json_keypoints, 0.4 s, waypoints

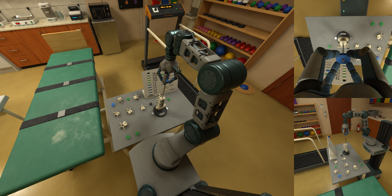R 440 -178 407, 0 0 -100, 71 70 0, 35, tips 0 -26 157, 27 0 157, 0 28 157, -27 0 157. Base. Head -22 52. Camera 10 135 858, 58 -23 -78, -37 -93 0
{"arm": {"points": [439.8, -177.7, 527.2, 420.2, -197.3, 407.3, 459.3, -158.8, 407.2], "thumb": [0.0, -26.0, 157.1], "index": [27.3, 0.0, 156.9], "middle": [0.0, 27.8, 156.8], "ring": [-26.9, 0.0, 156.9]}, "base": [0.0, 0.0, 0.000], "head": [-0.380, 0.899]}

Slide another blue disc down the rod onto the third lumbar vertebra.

{"arm": {"points": [440.8, -177.0, 520.0, 426.7, -191.4, 400.1, 455.4, -163.3, 400.0], "thumb": [0.0, -17.0, 153.7], "index": [14.1, 0.0, 151.7], "middle": [-2.0, 12.9, 150.8], "ring": [-11.0, 0.0, 150.0]}}
